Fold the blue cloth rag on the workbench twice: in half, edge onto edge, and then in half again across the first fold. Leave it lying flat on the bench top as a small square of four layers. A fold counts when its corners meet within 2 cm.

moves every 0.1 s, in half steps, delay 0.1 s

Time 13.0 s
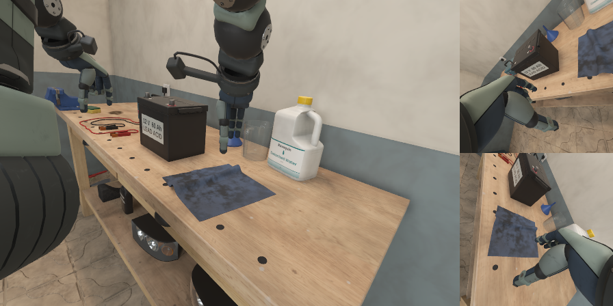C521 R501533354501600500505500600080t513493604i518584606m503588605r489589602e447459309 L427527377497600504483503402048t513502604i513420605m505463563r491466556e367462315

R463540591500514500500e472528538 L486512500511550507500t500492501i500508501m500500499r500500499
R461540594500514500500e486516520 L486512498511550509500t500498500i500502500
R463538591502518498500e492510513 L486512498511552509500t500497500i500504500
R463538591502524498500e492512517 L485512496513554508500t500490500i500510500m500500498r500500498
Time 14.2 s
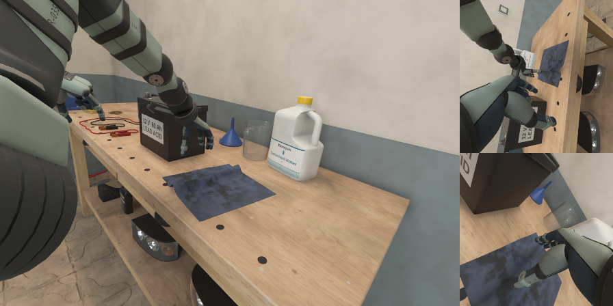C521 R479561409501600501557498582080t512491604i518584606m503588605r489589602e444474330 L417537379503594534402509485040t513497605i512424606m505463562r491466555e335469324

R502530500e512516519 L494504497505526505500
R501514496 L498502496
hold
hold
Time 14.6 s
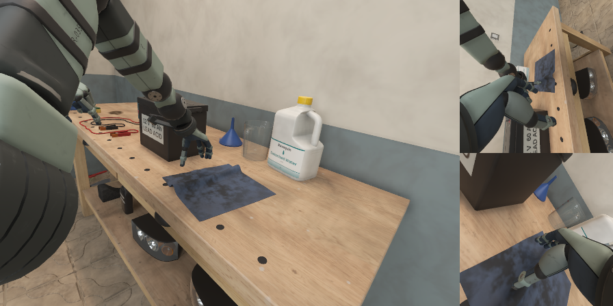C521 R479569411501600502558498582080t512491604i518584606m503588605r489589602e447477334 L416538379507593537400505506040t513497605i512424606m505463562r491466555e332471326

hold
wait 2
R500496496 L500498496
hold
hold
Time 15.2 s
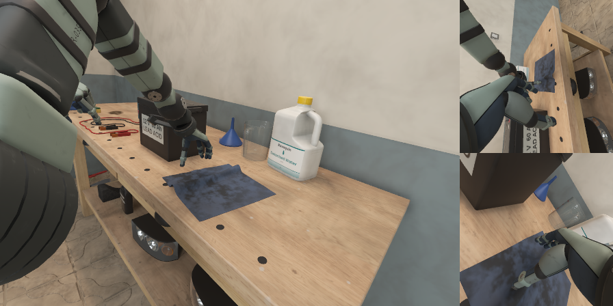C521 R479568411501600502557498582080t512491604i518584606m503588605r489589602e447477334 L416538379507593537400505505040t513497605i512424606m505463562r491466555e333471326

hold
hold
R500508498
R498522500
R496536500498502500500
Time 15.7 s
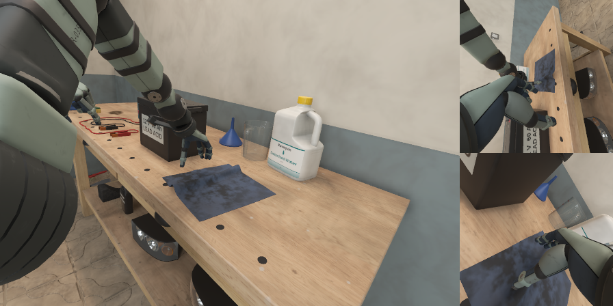C521 R479569411501600502557498582080t512491604i518584606m503588605r489589602e447478334 L416538379507593537400505505040t513497605i512424606m505463562r491466555e333471326

R494544503
R494546501
R498544498
R500532498
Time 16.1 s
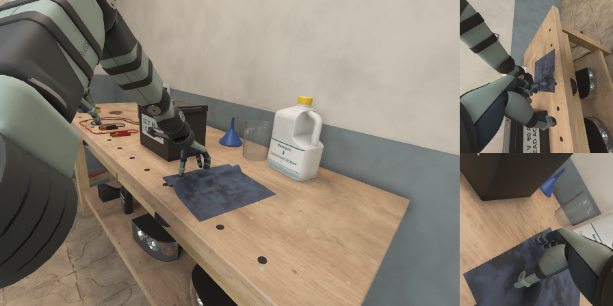C521 R477579411501600501558499581080t512491604i518584606m503588605r489589602e447483338 L416538379507593537400505505040t513497605i512424606m505463562r491466555e333471326

R500516498
R500510496i500504499
Ri500505498
Rm500499500
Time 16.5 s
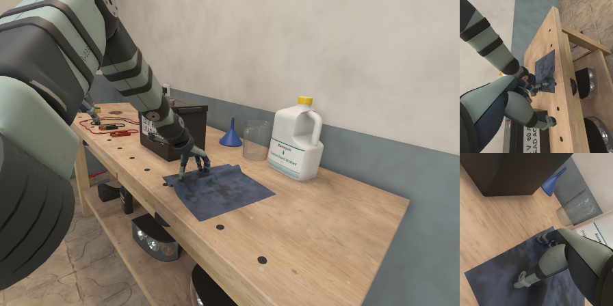C521 R478581411502600502558497581080t512491604i517585606m503589605r489589602e447485340 L416538379507593537400505505040t513497605i512424606m505463562r491466555e333471326

hold
Ri501504498
R490508501
R473506509i501505498
R458504517498498502500m501499501
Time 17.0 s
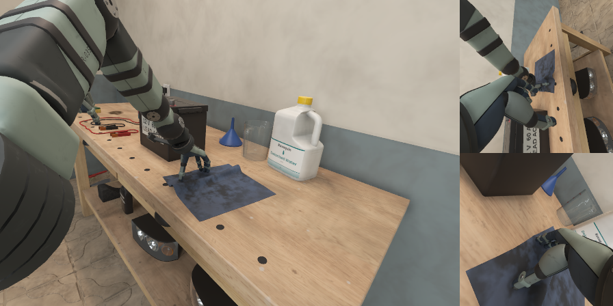C521 R478581412502600502558497581080t512490603i517586605m503588605r489589602e447485340 L416538379507593537400505505040t513497605i512424606m505463562r491466555e333471326

R454504520t502501500
R462502515498498502500
Rt502501500i500504498m501498501
R494504499
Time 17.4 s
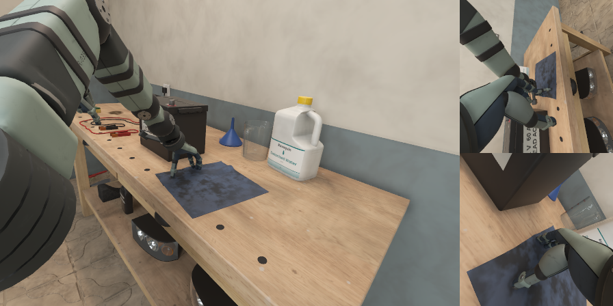C521 R469581416501600502558498582080t512491604i518587605m503590605r489589602e443487341 L416538379507593537400505505040t513497605i512424606m505463562r491466555e333471326

Ri500501499m501497501
Rt500499500
R501494496t499499500i500501500 L508500499502504498500t500498500i501501500
R506476497m501497501e522484495 L520502501506510497500t500494500i501505500
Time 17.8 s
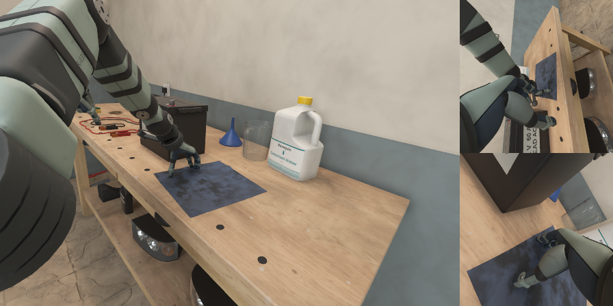C521 R469581416501600502558498582080t513491603i518586605m503589605r489589602e443487341 L416538379507593537400505505040t513497605i512424606m505463562r491466555e333471326

R520452498498498502500t500508501i500498500m500497500r500497500e535470488 L541506503512520497500t499491500i500508500
R538432497498494502500t500511501i500494500m499495499r500493500 L563512504515528494500t500490500i500510500
R554436495498476500500t500514500i500490500m499492499r500490500 L575520507517534492500t500500499i500503500
R564456496500450500500t500512500i500490500m500490500r500489500 L576524509521540491500t500495499i500506499m500500499
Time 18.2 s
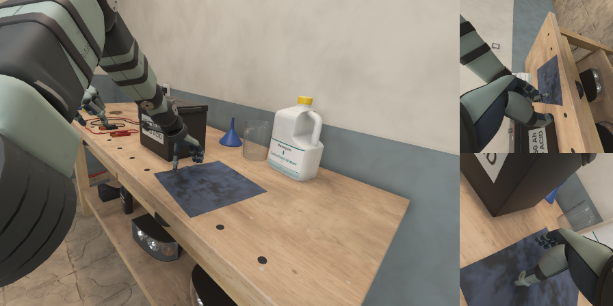C521 R473573416500600501556500583074t513497605i518584605m504585606r490586602e448482338 L424539380515590542402507519029t512489605i513432606m505463562r491466555e337473330

R572476495500430502500t500511500i500490500m500489500r500489500 L574530509521542491500t500502500i500502500m500501500
R582484494500422502500t500507500i500489500m500489500r500489500 L576534511521542491500t500497500i500504500m500501500
R586486495500420502500t500506500i500494500m500489500r500490500 L580536510521542491500t500499500i500501500m500500501
R586488495500422502500t500507500i500499500m500501500r500495500 L582536510523542491500t501489499i501510498m500500499r500500499
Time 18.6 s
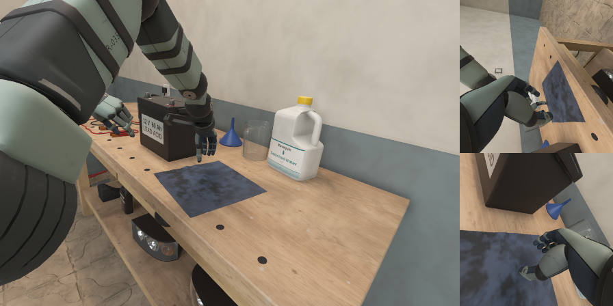C521 R488566415500600500515500599049t513510604i518571605m503572605r490572602e467478335 L440545383533581547412508547025t513488604i513436606m505464562r491466555e347481339

R584488495500424502500t499500500i500499500m500499500r500499500 L578536510523540491500t500499500i500501500m500499500r501500500
R580488494500426502500t500501500i500496500m500497500r500498500 L574534511521538491500t500499500i500501500
R568490494500436500500t500501500i500498500m500497500 L562528508517534492500i499496501r500500501
R552490494500452500500t501507499i500496499m500497499e580600498 L545520506513526492500
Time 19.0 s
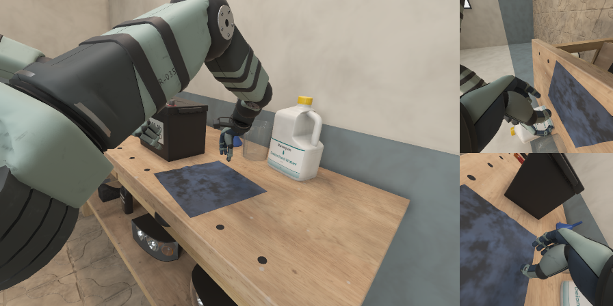C521 R506564415499600499461501592042t512513604i518567605m503568605r490567602e492490335 L458553386552571547431504572019t513483604i513440605m505463562r492466555e362493345

R530490494500470500500t500501500i500499500m500498500e552576497 L525512503507516495500
R511492495t500499500i500499500
hold
R494496497
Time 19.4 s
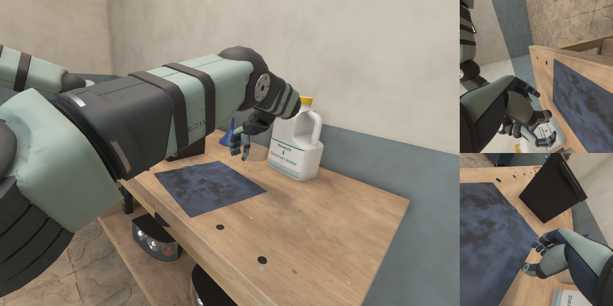C521 R514563415499600498440501580035t513517604i518565605m503565605r490565602e503504334 L466556387560567543441501581021t513484604i513438606m505463562r492466556e368500347

Rt500499500 L498498498
hold
hold
hold
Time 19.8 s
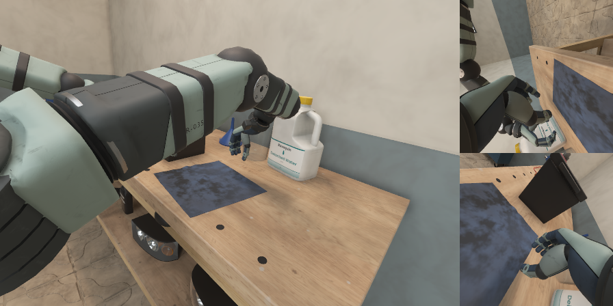C521 R514563415499600498440501580037t513515604i518565605m503564605r490565602e503504334 L465556387560567544441501581021t513484604i512438606m505463562r491466556e369500347

R491496495 L496498497
hold
R493498495
hold
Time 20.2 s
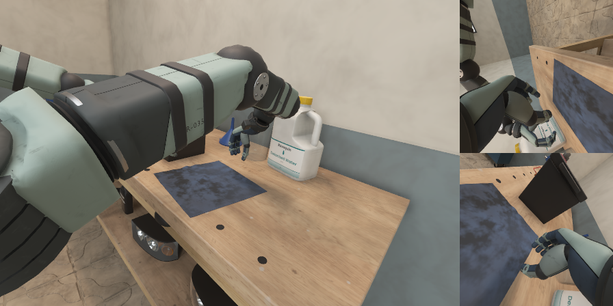C521 R513563415499600498440501580037t513514604i518565605m503564605r490565602e503503334 L465556387560567544441501580021t513484604i512438606m505463562r492466556e368500347

hold
R498500496 L498502496
R496510500 L503518496
R497522506502500498500 L510538497
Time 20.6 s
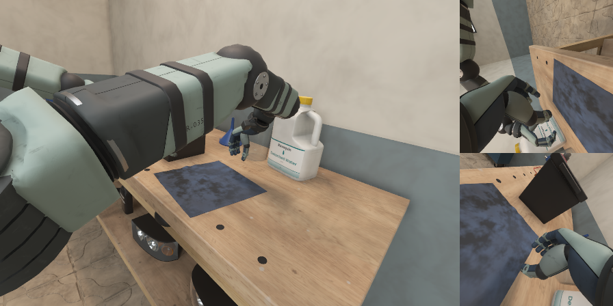C521 R513563415499600498440501580037t513514604i518565605m503564605r490565602e503503334 L465556387560567544441501580021t513484604i512438606m505463562r492466556e368500347

R497536510 L518558496500498500500
R496542515502502498500 L521570493
R496548513 L521576493
R495548511 L517574494
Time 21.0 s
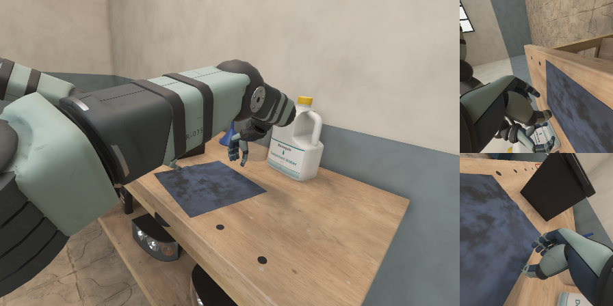C521 R513570417500600499441501581037t513514604i518565605m503564605r490565602e503509336 L469567386560567544440501580021t513484604i512438606m505463562r492466556e373507349

R497550504 L509566495
R498546500 L504552498
R498530498 L500530498
R500514496 L500512498
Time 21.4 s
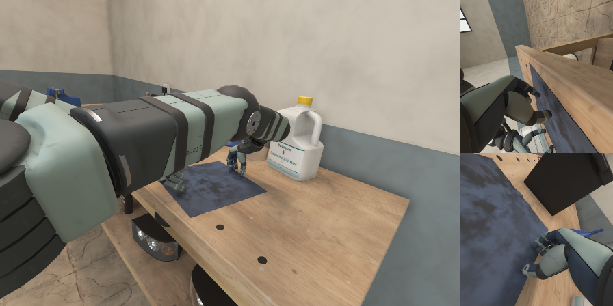C521 R513581420500600499441501581037t513514604i518565605m504564605r490565602e503518339 L472582386560567544440501580021t513484604i512438606m505463562r492466556e377517349

R499512494m500502501 L500506500
R497508494 L502506502
Rm500502501
Rm500503501
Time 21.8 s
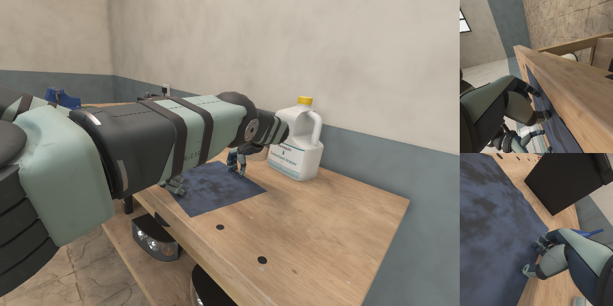C521 R513581420500600500441500581037t513514604i518564605m504563605r490565602e503520339 L472583386560566544440501580021t512484604i512438606m505463562r491466556e378520349

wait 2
Rt500503501i500497501m500498501r500496500 Lt501497501i501504500
Rt500505500i500496500m500496500r500495500 Lt501495500i501506500
Ri500495500r500495500 L498504500
R497508492t500506500i500494500m500495500r500495500 Lt501494500i500507500
Ri500495500r500495500 L498506500i501507500
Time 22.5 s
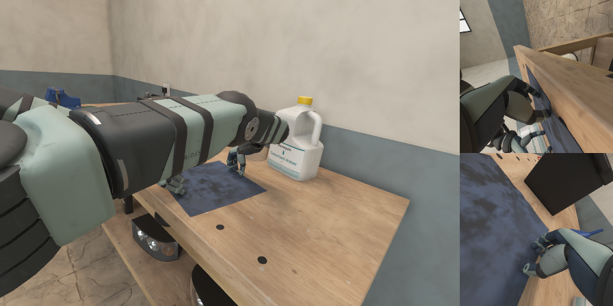C521 R513581420500600500441500581032t513516605i518562605m504561605r490561602e503519339 L472583386560566544440501580017t512481604i512440606m505463562r492466556e378520349

Rt500505500i500495500m500496501r500495500 Lt501496500i501508499
Rt500506500i500494500m500496501r500495500 Lt501495500i501509499
Ri500494500m500495500r500495500 L498506500500498502500t501495500i501509499
Rt501506500i500494500m500495500r500495500 Lt501495500
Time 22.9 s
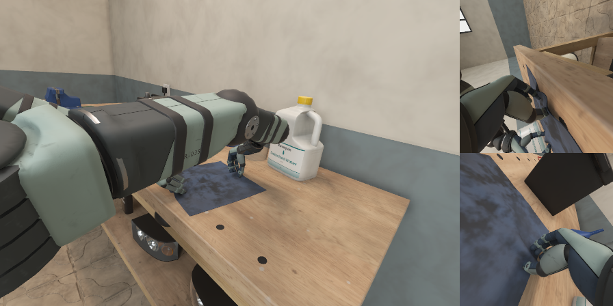C521 R513581420500600500441500581024t512520605i517557605m504557605r490556602e503519339 L473583386561566544440501580012t512478605i512443606m505463562r492466556e378520349

Rt501506500i500494500m500495500r500494500 Lt501495500i501509499
R499506494t501506500i500494500m500495500r500494500 L496506500t500495500i501509499
Rt500507500i500494500m500495500r500494500 Lt500495500i501509499
Rt500507499i500493499m500495500r500494500 Lt500495500i501510499
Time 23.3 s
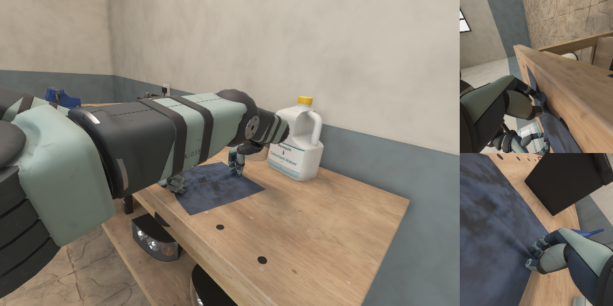C521 R513581420501600500441500581011t512526605i517550606m504550605r490548602e503519339 L473583386560566545440501580004t512472605i513448607m505463562r492466556e378520349

Rt500507499i500493499m500495500r500494500 Lt501494500i502510498
Rt500507499i500494499m500495500r500494500 Lt501494499i502511497
Ri500495499m500495500r500495499 Lt500494500
R496506497500500500500t500501500i500495499m500495500 Li501505499
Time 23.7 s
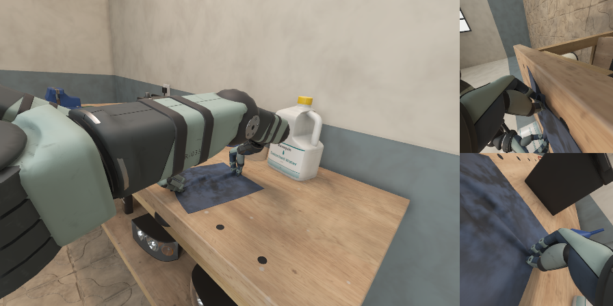C521 R513581419501600500441501581000t512531605i518544605m504544605r490542603e503519339 L473583386560566545440501580000t512467605i514455606m505463562r492466556e378520349

Rt500503499i500496499m500497500 Lt501487496i502513496m500500499r500500499
Rt501508498m500499499 Lt503477491i504522490m500500497r500500497
Rt501514496i499494498m500498498 Lt504471487i505527486
Rt502517495i499493497m500497498 Lm500500497
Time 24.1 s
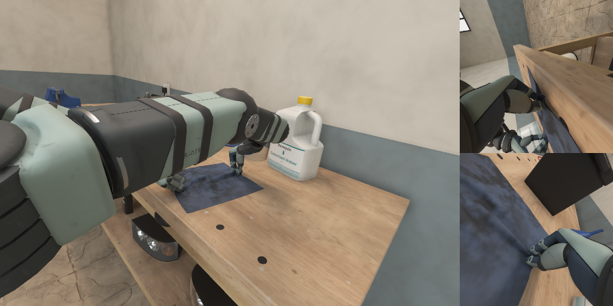C521 R513581420501600500441500581000t512530605i518541605m504541606r490538602e503518339 L473583386560566545440501580000t511467606i514456606m505463562r492466555e378520349

L496508500t504472487m500500497r500500498
Lr500500498
Li505527486m500500497r500500498
Lr500500498
Lm500500498r500500498
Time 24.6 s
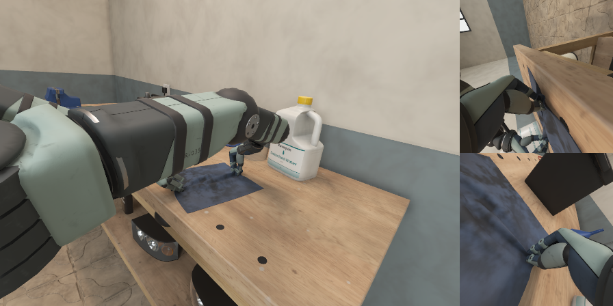C521 R513581419501600500441500581000t512533605i518543606m503542605r490538602e503518339 L473583386560566545440501580000t511467606i514456606m505463556r492466551e378520349

Lm500500498r500500498
R496498497 L496500500m500500498r500499498
R498482496 L496484500m500500498r500499498
R496462497 L498464500m500499498
R495440495 L498440496t503475490i504524488r500499499
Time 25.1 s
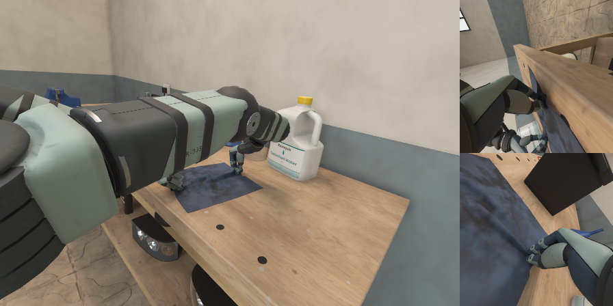C521 R513579420500600499441501581000t513533605i519543606m503542605r490538602e503517338 L473582387559567545439501580000t512467606i514456606m505463553r492465548e378519349

R495434493 L497436492t502482494i503517493r500499499
R495444495 L497446494t502484495i502515494
R496466497 L498466498
R498486496
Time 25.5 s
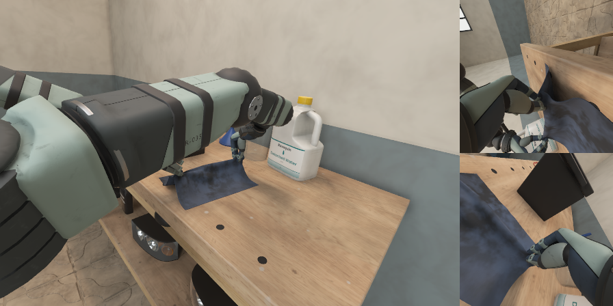C521 R513568420500600500441500581000t513533605i519543606m503542605r490538602e502511337 L473570386560567545439501580000t512467606i515456606m505462552r491464547e377511348

L498496498
hold
hold
hold
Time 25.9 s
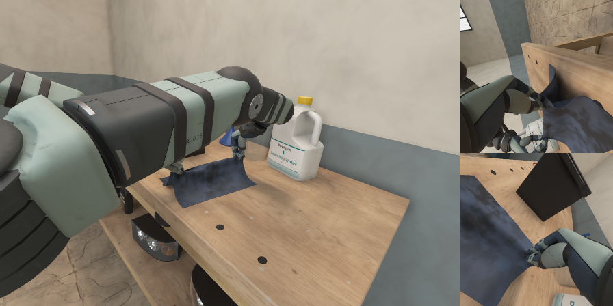C521 R513567420500600500441501581000t513533605i519543606m503542605r490538602e503510337 L473569386560567545439501580000t510466605i517459605m505462552r491464547e377509348

hold
R495498495
hold
hold
hold
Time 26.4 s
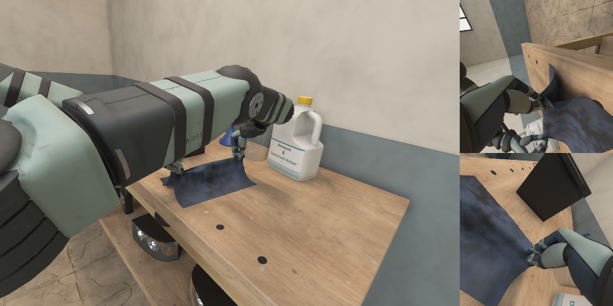C521 R513567419500600500441500581000t513533605i519543606m503542605r490538602e503510337 L473569386560567545439501580000t510466605i517459605m505462552r491464547e377509348

R488486503506498499500 L491486505502500502500
R481472512510496503500 L482474514504498503500
R471458524517494504500 L471460526507496505500
R464454533521494505500 L466452533509496507500
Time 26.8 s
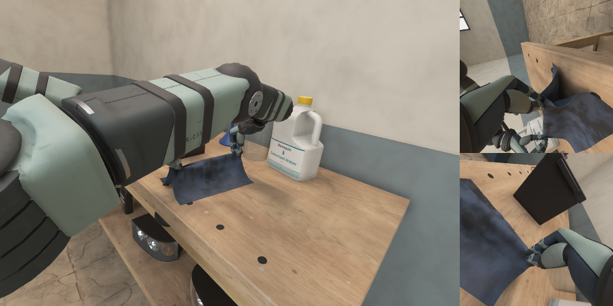C521 R512564421500600503440497580000t513533605i519543606m503542605r490538602e502509337 L471567388558567546439499579000t510466605i517459605m505462552r491464547e376507348

R457454540527496505500 L461450543511498509500
R455460542529502506500 L456456548511498511500
R453462544529504506500 L454462550511498509500
R453466544527502505500 L455464546511500509500
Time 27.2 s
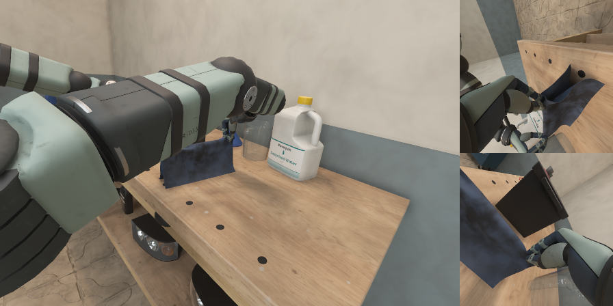C521 R503555432495597523439479576000t513533605i519543606m503542605r490538602e500507338 L462557399553567553438488577000t510466605i517459605m505462552r491464547e373502347

R462474537523502503500 L463470539509500507500
R471482526516502502500 L473478528507500505500
R485488510 L486490514504500503500
R494492499504500501500
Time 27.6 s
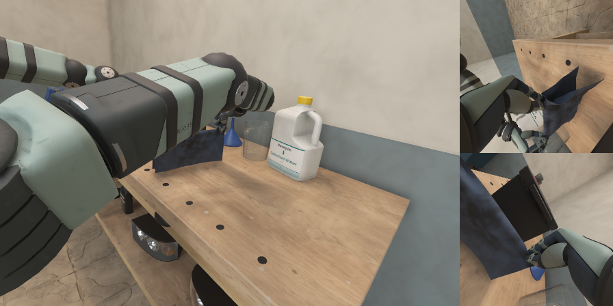C521 R496550440493593537441467573000t513533605i519543606m503542605r490538602e497506340 L456551407550566556439481577000t510465605i517459605m505462552r491464547e372501347

R497496494
R497498494500500500500
hold
hold
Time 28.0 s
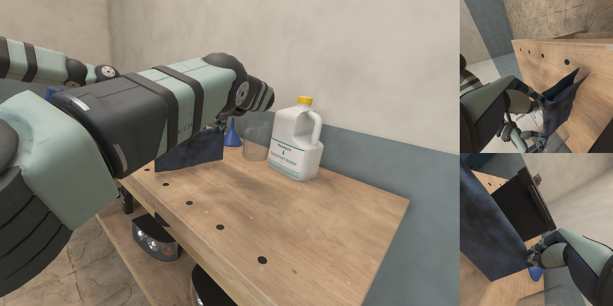C521 R496549440493592537441466573000t513533605i519543606m503542605r490538602e497506340 L456551407549566557439480576000t510465605i517459605m505462552r491464547e373501347

hold
hold
L497498494
hold
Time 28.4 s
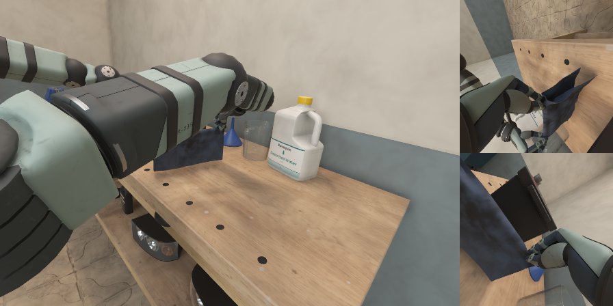C521 R496549440493593537441466573000t513533605i519543606m503542605r490538602e497506340 L455551407549566557439480576000t510465605i517459605m505462552r491464547e372501347

hold
L496498497
hold
hold
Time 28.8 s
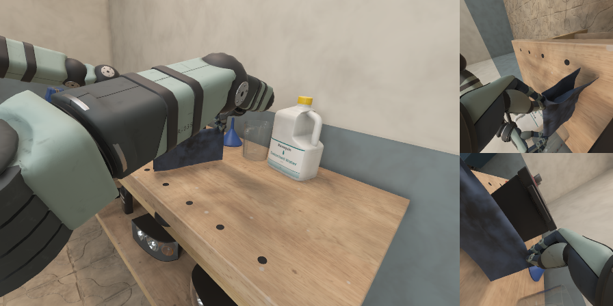C521 R496549440493593537441466573000t513533605i519543606m503542605r490538602e497506340 L455551407549566557439480576000t510465605i517459605m505462552r491464547e372500346

L498498496
hold
R501508490 L503508490
R509524479498500502500 L512522480
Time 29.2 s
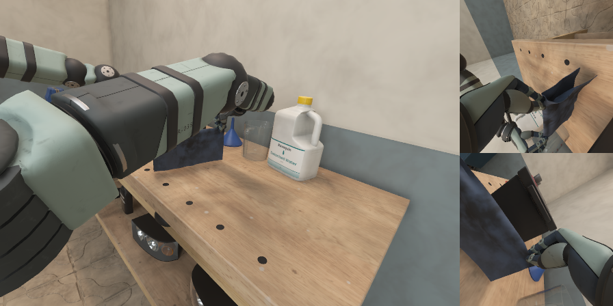C521 R496549440493593537441466573000t513533605i519543606m503542605r490538602e497506340 L455551407549566557439480576000t510465605i517459605m505462552r491464547e372500346

R522536465499498504500 L522536467
R532544454497498506500 L533544456
R539548445497498506500 L539546445
R541544442495496507500 L541544442e520508496
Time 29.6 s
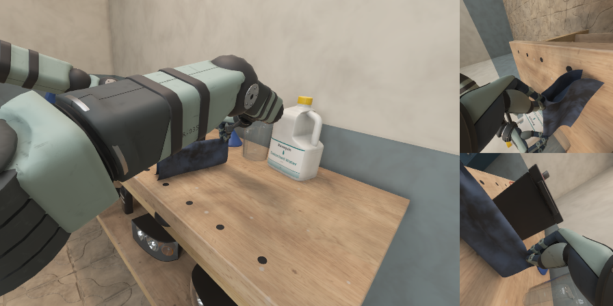C521 R501556435490593536441466573000t513533605i519543606m503542605r490538602e501507337 L460558401549566557439480576000t510465605i517459605m505462552r491464547e375500346

R541542442495496505500 L541544442
R541544442495498505500 L539544445
R537546445495498505500 L539548445
R538550447497496504500 L538552447e528528497
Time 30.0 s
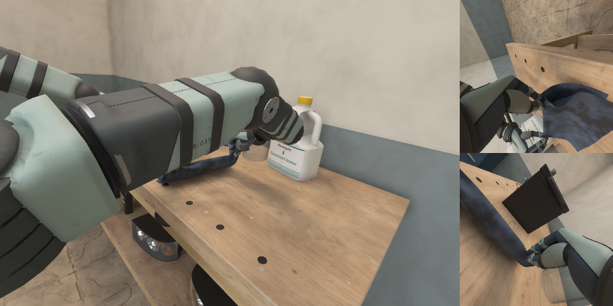C521 R510566423486594532441466573000t513533605i519543606m503542605r490538602e508510332 L469568390549566557439480576000t510465605i517459605m505462552r491464547e379501344

R532548454497498504500 L532550454e517538504
R524542463497498504500 L524542465e513538506
R511526476 L511528478e509530505
L503510490502500498500e506514501
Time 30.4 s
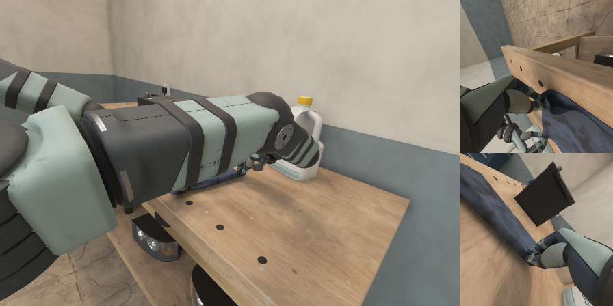C521 R518577414482594529441466573000t513533605i519543606m503542605r490538602e513518329 L477578381549566557439480576000t510465605i517459605m505462552r491464547e383507344

L498500496
R494496497
hold
R497498494t501512495i499493497m500498498r500501501 L500498498t504488496i499511495m500500501
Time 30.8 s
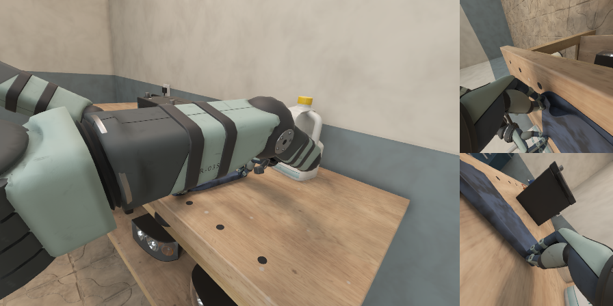C521 R518578413481594529441466573000t513533605i519543606m503542605r490538602e514519328 L477580380550565557438480576000t510465605i517459605m505462552r491464547e384508345

Rt501502498i499502500m500506500r499508501 L501498496t503498499i497501499m500501504r500501503
R499496492t500490499i500515501m500512500r499517501 L501496494t503511499i496488500m500500505r500501504
R499494492t500485500i499513500m501515500r499518500 L501496492t504517499i497482500m500502507r500503506
R499494490t500484500i499516499m500513500r500512500 L501496492t505517499i498480499m500501507r500502506e500508502
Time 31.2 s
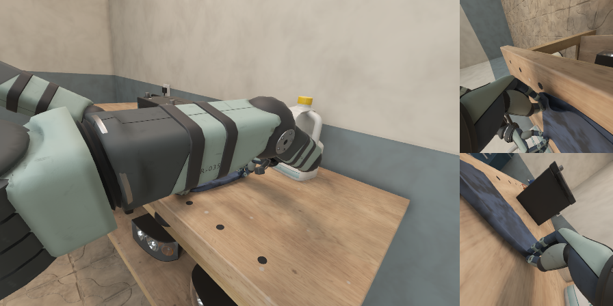C521 R519578413481594529441466573006t513530604i518549606m503549605r489549603e514519328 L478580379550565557438480576000t511469605i514454605m505463556r492465550e384508344

R499496490t500491500i499508499m500509500r501509499 L501496492t501510500i499488500m500501504r500501505e499514506
R499496492 L499496494i500496500m500500502
R499496492 L501496494500500500500
R499486492498500498500t500499500i500501500m500501500r500502500 L501488494498500500500t500502500i500499500
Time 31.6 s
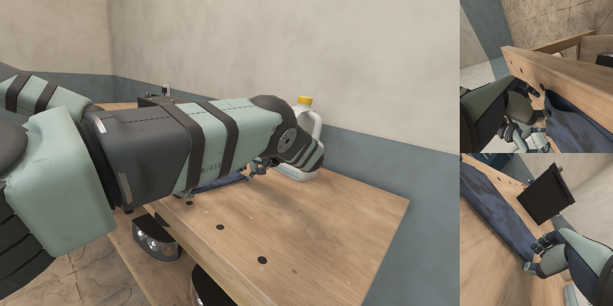C521 R519578412481594529441466573029t513518604i517560605m503560605r489560602e515519327 L479579378550565557438480576019t513483605i513438605m505464562r492467555e383508345

R501468490493500495500t500496500i500504500m500504500r500505500 L503470492496500497500t500504500i500496500
R491450489489504491500t500495500i500505500m500505500r500505500 L495448493491498495500t500504500
R474440487482510488500 L479432493487496494500
R462442487481528490500 L459428493485490496500
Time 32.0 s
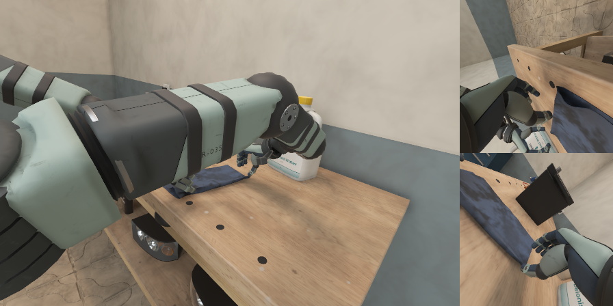C521 R519571410486596524441473576037t513514604i517564605m503564605r489565602e513511327 L479572377551567555437485577024t513486605i513435605m505464562r492466556e382506345

R458460485483552496500 L443438497482480500500
R458478485486570502500e407390502 L432450501480472504500
R454488484486576504500 L422456502481470506500e435458498
R448492484488578501500 L416458503481470506500e429460495
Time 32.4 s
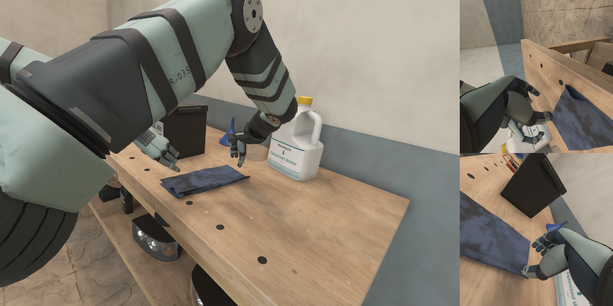C521 R511564408495599516475483595040t513513604i517565605m503566605r489566602e498485327 L466560377542574553426494567025t513486605i513435605m505464562r492466556e371495345

R441494483488578501500 L412458505481468506500e430462491
R439494483488576501500 L412458505481468506500
R441494483486576502500 L414458503481470506500
R444494485488576501500 L416460503481470506500
